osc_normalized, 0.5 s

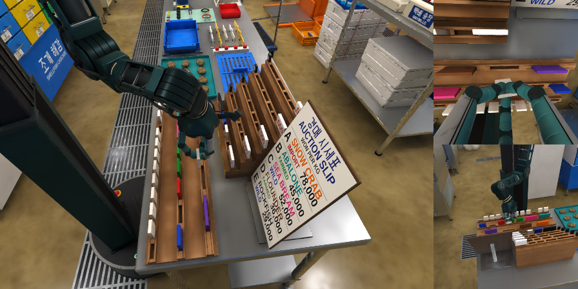R 261 -311 929, -7 -5 -100, -79 -61 9, 3, tips 0 -7 151, 6 3 151, -14 8 152. Base. Camera 115 -682 1411, 31 58 -75, 87 -49 -3

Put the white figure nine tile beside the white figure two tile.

[0.580, 0.223, -0.070, 0.074, 0.001, 0.000, 0.85, 0.000, 0.000, 0.000, 0.000, 0.000, 0.000, -0.007, 0.001, 0.005, 0.000, 0.000, 0.000]
